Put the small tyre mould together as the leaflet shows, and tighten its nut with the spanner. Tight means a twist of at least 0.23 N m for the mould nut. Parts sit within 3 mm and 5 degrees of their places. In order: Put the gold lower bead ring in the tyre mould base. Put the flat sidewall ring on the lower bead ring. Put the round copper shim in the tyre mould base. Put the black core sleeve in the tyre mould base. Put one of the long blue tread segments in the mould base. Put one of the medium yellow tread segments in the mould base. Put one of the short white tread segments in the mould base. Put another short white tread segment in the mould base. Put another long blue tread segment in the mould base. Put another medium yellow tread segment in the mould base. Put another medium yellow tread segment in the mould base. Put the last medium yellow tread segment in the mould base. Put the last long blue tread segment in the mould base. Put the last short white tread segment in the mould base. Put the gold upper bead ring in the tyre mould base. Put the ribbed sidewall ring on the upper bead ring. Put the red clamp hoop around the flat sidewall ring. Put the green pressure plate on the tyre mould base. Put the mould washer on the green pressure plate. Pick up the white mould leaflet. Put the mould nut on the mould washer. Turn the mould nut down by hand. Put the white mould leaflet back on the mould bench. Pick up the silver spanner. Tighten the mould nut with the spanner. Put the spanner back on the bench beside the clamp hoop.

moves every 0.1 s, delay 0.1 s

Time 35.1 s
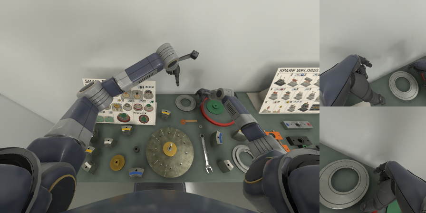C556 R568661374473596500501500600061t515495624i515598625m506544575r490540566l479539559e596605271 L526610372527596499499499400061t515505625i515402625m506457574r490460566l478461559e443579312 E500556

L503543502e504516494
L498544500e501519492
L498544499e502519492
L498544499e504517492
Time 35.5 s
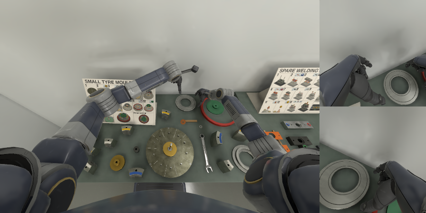C556 R567661374473596500500500600061t515495624i515598625m506544575r490540566l479539559e597605271 L529626374527596500500500400061t515505625i515402625m506457574r490460566l478461559e444585310 E500556

L499544499e505516491
L499544499e507515491
L498543499e508514492
L498540498e510512493
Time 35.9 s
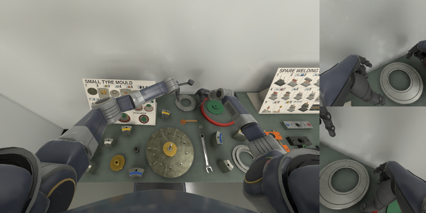C556 R567662374473596500500500600061t515495624i515598625m506544575r490540566l479539559e596605271 L529649374527596499499500400061t515505625i515402625m506457574r490460566l478461559e447594305 E500556

L498535498
L499520499
L499506499
hold
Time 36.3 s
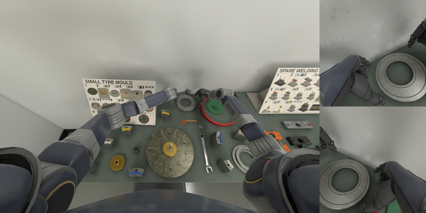C556 R567662374473596500500500600061t515495624i515598625m506544575r490540566l479539559e597605271 L528662374527596500499500400061t515505625i515402625m506457574r490460566l478461559e450597303 E500556

hold
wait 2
R498499499 L499498499
hold
R498499499
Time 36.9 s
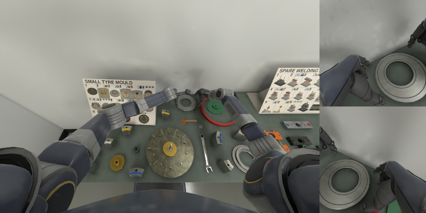C556 R567662374473596500500500600061t515495624i515598625m506544575r490540566l479539559e596605271 L528661374527596500500500400061t515505625i515402625m506457574r490460566l478461559e450597303 E500556

hold
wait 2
R498506499 L500506499
R497513499 L500514499
R497514499500499500500 L500515499
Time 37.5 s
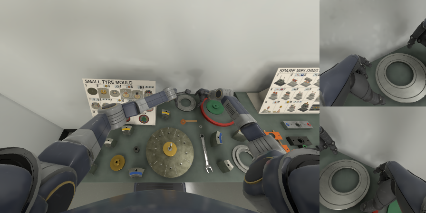C556 R567663374473596500500500600061t515495624i515598625m506544575r490540566l479539559e596606271 L529663374527596500500500400061t515505625i515402625m506457574r490460566l478461559e450597303 E500556

R497510500 L500512499500499500500
R497508499 L501509499
R497507498 L501508499
R498504499
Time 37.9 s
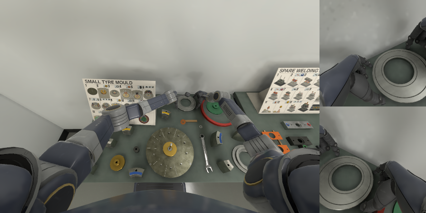C556 R566668374472596500500500600061t515495624i515598625m506544575r490540566l479539559e594607272 L529669374527596500500500400061t515505625i515402625m506457574r490460566l478461559e454598302 E500556

hold
R499499499 L498499499
hold
Rt500507500i500495500 L499499499t500496500i500505500
R497499499i500494500 L501499499i500506500
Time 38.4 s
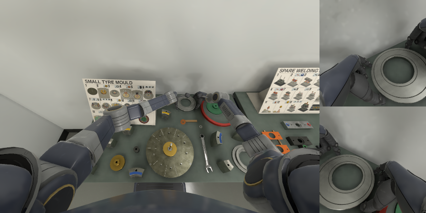C556 R566670374473596500500500600060t515496624i515598625m506544575r490540566l479539559e593607272 L529670374527596500500500400061t515505625i515402625m506457574r490460566l478461559e455598301 E500556

R495499499t500507500i500495500 L503499499t500496500i500506500
R493499499t500503500i500499500 L505500499t500496500i500506500
R492500499t501507501i500495501m500500499 L505500498t500498500i500503500
R491500499t503511501i501489501m500500497r500500497l500500498 L506500497t502492501i501507501m500500499r500500499l501500499
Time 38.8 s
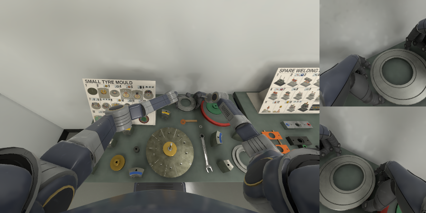C556 R565670375473596500500500600054t513500624i514594625m506544574r490540566l479539559e593607273 L531670375527596500501500400056t513503624i514408625m506457574r490460566l478461559e456598302 E500556

R490500499t504515501i502486501 L507500498t503488502i502512502m500500497r500500497l501500497
R489500499t506515501m500500497r500500497l501500497e500499503 L509500497t505486502i503513502
R488501499m500500497r500500497 L510501497i503512501m500500497r500500497l500500497
R488501499m500500497r500500497l501500498 Lt508487502m500500497r500500497
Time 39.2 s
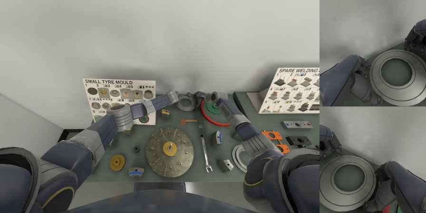C556 R564669375474596500501500600052t510501624i512593625m506544571r490540563l479539557e593607273 L532669375526597500502500400055t510502624i512409625m506457571r490460563l479461557e458597302 E500556

Rt508514501m500500497r500500497l500500498 Lt505487502m500500497l500500498
Lm500500497r500500497l501499498
Rt509515501m500500497r500501497l500500498
R489500499 L509500495m500500497r500499497l500499498
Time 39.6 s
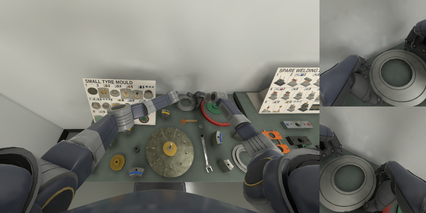C556 R564669375474597500501500600052t510501624i512593625m506544567r490540559l479540554e593607274 L532669376526597500502500400055t509503624i512410625m506456567r491460559l479460554e459597302 E500556

R489494499m500500497r500501498l500501498 L508495495
R489488499 L508488496m500500497r499499498l500499498
R489481498t510514501i504488501m500501498r499501498 L509479496e495493505
R489475497 L509473495
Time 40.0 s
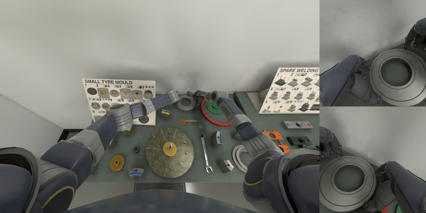C556 R564666374474596500501500600052t510501624i512593625m506544564r490541557l479540552e594606272 L531667375526597500502499400054t508501624i512408625m506456564r490459557l479459552e457597301 E500556

R489473497r500501499l500501499 L508471495t507489501i504513501m500499499r500498499l500500499
R489475498 L509472495
R489484498 L509481496
L509491496
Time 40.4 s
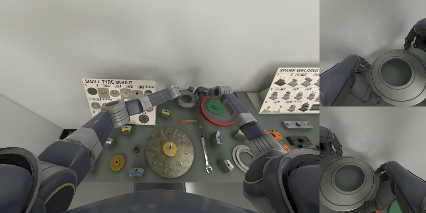C556 R564656375474597500501500600053t511501624i512593625m506545563r490542556l478541551e597604272 L531657375526597500502500400054t508501624i512408625m506455563r490457556l478459551e453594305 E500556

hold
hold
B499500500
B492497500
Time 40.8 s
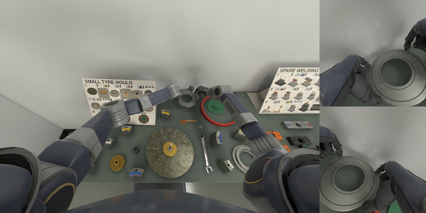C556 R564656374474597500501500600053t511501624i512593625m506545563r490542556l478542551e597604271 L531657375526597500502499400054t508501624i512408625m506455563r490457556l478459550e453594304 E500556

B480492500
B467487501
R492495493 B456483501
Lt509489502 B449480501
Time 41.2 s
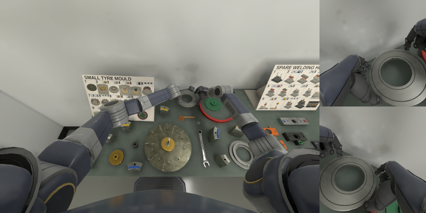C557 R564656373474597500501501600053t511501624i512593625m506545563r490542556l478542551e597604271 L532657373526597500502499400054t508501624i512408625m506455563r490457556l478459550e453594304 E500556

B447479501
B450480501
Rt510514501i503487502r499501500 B458483501
B469488501
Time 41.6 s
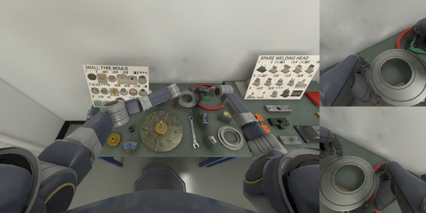C556 R563656375474596501501500600053t511501624i511593625m506545563r490542556l478542551e596604274 L531657376526597500502500400054t508501624i512408625m506455563r490457556l478459550e453594306 E500556

B482493501
hold
hold
hold
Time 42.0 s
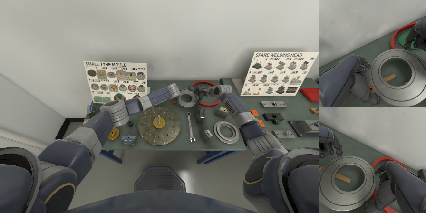C556 R563656375474597500501500600053t511501624i511593625m506545563r490543556l478542551e596604273 L531657375526597500502499400054t508501624i512408625m506455563r490457556l478459550e453594305 E500556

hold
hold
hold
Rt511513501i503487501 L509495494
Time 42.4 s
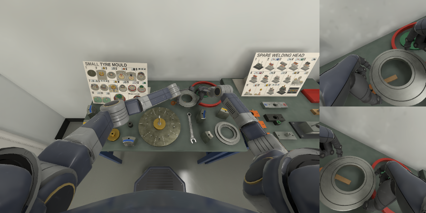C556 R564656374474597500501500600053t511502624i511593625m506545563r490543556l478542551e597604271 L531657375526597500502499400054t508501624i512408625m506455563r490457556l478459550e453594304 E500556

hold
hold
hold
R489484498 L509481495
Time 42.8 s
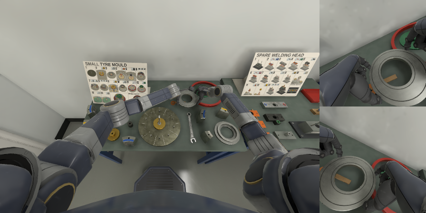C556 R564656374474597500501500600053t511501624i511593625m506545563r490543556l478542551e597604271 L531657375526597500502499400054t508501624i512408625m506455563r490457556l478459550e453594304 E500556

R489468497 L509465494
R488457497 L508454494t507488501
R485453495 L505450492
R480455490e508487506 L499453487e486488507
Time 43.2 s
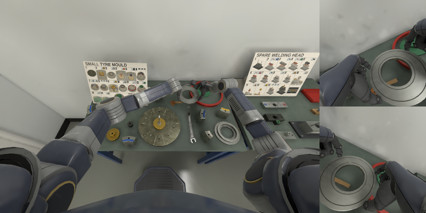C556 R563642374474597500501500600053t511501624i511593625m506545563r490543556l478542551e599602272 L531643374526597500502500400054t508500624i512408625m506455563r490457556l478459550e450591306 E500556

R473462483e507490503 L492460481e479492505
R465472475e503498499 L484471473500503498500e472500499
R458481469500499502500e498505496 L478480467e467507493
R454490465e494509495 L473489463e465512487
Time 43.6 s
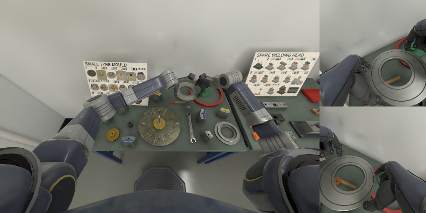C556 R553628365474597501502500600053t511501624i511593625m506545563r490543556l478542551e602599270 L521628365526597501502500400054t507500624i512407625m506455563r490457556l478459550e435590306 E500556

R453496464t504514501i504488501e492512495 L472495461e465515483
R452499463e490513497 L472498461e466516480
R453499463e488513498 L472498461e467515477
R453499463e487512500 L471498461e467513474
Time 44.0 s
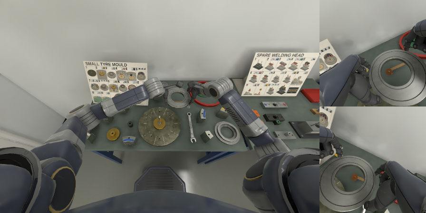C556 R539627352474597501502499600052t508502624i511594625m506545563r490543556l478542551e601603268 L507627352527596501502500400054t508500624i512407625m506455563r490457556l478459550e423595300 E500556

R453499462500498501500e486511502 L471498461500504499500
R453501462e484512503 L471501461
R454504463500498502500e482513503 L472504463
R459511467e483514499 L477512467
